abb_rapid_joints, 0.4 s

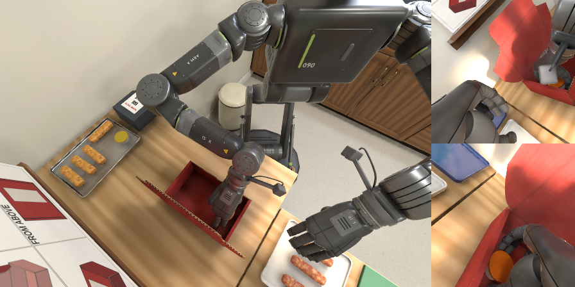R joints 65 56 -79 114 35 -88 94, 470 -287 893, 0 0 -100, 83 -56 0, 56, tips 15 11 125, 24 82 126, 6 83 126, -10 40 64, -22 39 59. L joints 83 12 -75 77 79 -53 -1, 534 -121 1034, 7 -16 -98, -42 89 -17, 32, tips 15 -23 124, 21 -70 125, 4 -71 125, -12 -71 122, -28 -73 110. Torso joints 321. Base. Camera 581 -317 1539, -48 -1 -88, -1 100 -1
T_ROB_R: MoveAbsJ [64.9,56.0,-79.0,114.5,35.1,-88.0,93.9], vmax, fine, tool0;
T_ROB_R: g_MoveTo 56.1;
T_ROB_R: Set_thumb [15.4,11.3,124.7];
T_ROB_R: Set_index [23.6,81.9,125.8];
T_ROB_R: Set_middle [6.3,82.8,125.8];
T_ROB_R: Set_ring [-10.1,40.1,63.7];
T_ROB_R: Set_little [-21.9,39.3,58.7];
T_ROB_L: MoveAbsJ [82.6,11.5,-75.4,77.5,79.4,-53.4,-0.9], vmax, fine, tool0;
T_ROB_L: g_MoveTo 32.3;
T_ROB_L: Set_thumb [15.2,-22.9,124.3];
T_ROB_L: Set_index [21.4,-69.9,125.1];
T_ROB_L: Set_middle [3.9,-70.6,125.4];
T_ROB_L: Set_ring [-12.5,-71.2,121.6];
T_ROB_L: Set_little [-27.8,-73.1,109.6];
Set_torso [321.3];
Set_base [0.0,0.0,0.0];

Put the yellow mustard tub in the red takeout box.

T_ROB_R: MoveAbsJ [69.2,56.8,-78.1,116.7,39.3,-91.2,92.6], vmax, fine, tool0;
T_ROB_R: g_MoveTo 55.6;
T_ROB_R: Set_thumb [15.4,11.4,124.7];
T_ROB_R: Set_index [23.5,82.1,125.8];
T_ROB_R: Set_middle [6.3,81.8,125.8];
T_ROB_R: Set_ring [-10.1,40.1,65.7];
T_ROB_R: Set_little [-21.3,39.3,59.2];
T_ROB_L: MoveAbsJ [82.5,11.6,-75.5,77.5,79.4,-53.2,-0.9], vmax, fine, tool0;
T_ROB_L: g_MoveTo 32.8;
T_ROB_L: Set_thumb [15.3,-23.0,124.3];
T_ROB_L: Set_middle [3.9,-70.2,125.4];
T_ROB_L: Set_ring [-12.4,-71.3,121.6];
T_ROB_L: Set_little [-27.9,-73.2,109.6];
Set_torso [322.5];
